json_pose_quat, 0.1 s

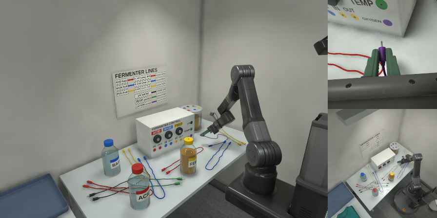R 559 -205 861, 65 37 -66, 32 -93 -20, 12. Base. Camera -231 882 1537, 70 -63 -33, -67 -74 -3
{"arm": {"position": [0.559, -0.205, 0.861], "rotation": [0.159, -0.904, -0.111, -0.380], "gripper": 0.012}, "base": [0.000, 0.000, 0.000]}

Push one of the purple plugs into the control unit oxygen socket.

{"arm": {"position": [0.559, -0.200, 0.866], "rotation": [0.140, -0.911, -0.050, -0.384], "gripper": 0.000}}
